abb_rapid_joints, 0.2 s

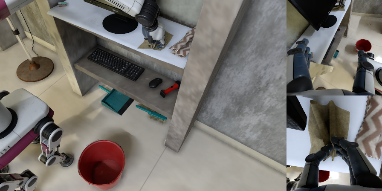R joints 112 3 -54 71 -83 53 170, 695 -518 478, 50 3 -87, 27 -95 13, 0, tips 0 -12 146, 23 0 146, 0 5 148, -23 11 147. L joints 142 58 51 139 75 24 -71, 475 78 665, 43 -68 -59, -90 -37 -23, 126, tips 0 76 145, 23 -74 147, 0 -74 147, -23 -74 147. Torso joints 179. Camera -19 -874 1083, 53 31 -79, 54 -84 3
T_ROB_R: MoveAbsJ [111.6,3.0,-53.8,71.0,-83.1,53.4,170.5], vmax, fine, tool0;
T_ROB_R: g_MoveTo 0.1;
T_ROB_R: Set_thumb [0.0,-12.4,145.9];
T_ROB_R: Set_index [23.0,0.1,146.5];
T_ROB_R: Set_middle [0.0,5.4,148.0];
T_ROB_R: Set_ring [-23.0,11.4,147.3];
T_ROB_L: MoveAbsJ [141.5,57.6,51.2,139.0,74.8,23.6,-70.9], vmax, fine, tool0;
T_ROB_L: g_MoveTo 126.1;
T_ROB_L: Set_thumb [0.0,75.8,144.9];
T_ROB_L: Set_index [23.0,-74.1,146.5];
T_ROB_L: Set_middle [0.0,-74.1,146.5];
T_ROB_L: Set_ring [-23.0,-74.1,146.5];
Set_torso [179.4];

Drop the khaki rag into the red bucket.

T_ROB_R: MoveAbsJ [114.1,2.2,-54.4,74.2,-83.6,54.7,169.5], vmax, fine, tool0;
T_ROB_R: g_MoveTo 0.4;
T_ROB_R: Set_thumb [0.0,-10.4,145.0];
T_ROB_R: Set_index [23.0,0.5,147.1];
T_ROB_R: Set_middle [0.0,0.8,146.2];
T_ROB_R: Set_ring [-23.0,4.6,146.8];
T_ROB_L: MoveAbsJ [141.7,57.7,51.2,139.1,74.8,23.6,-71.0], vmax, fine, tool0;
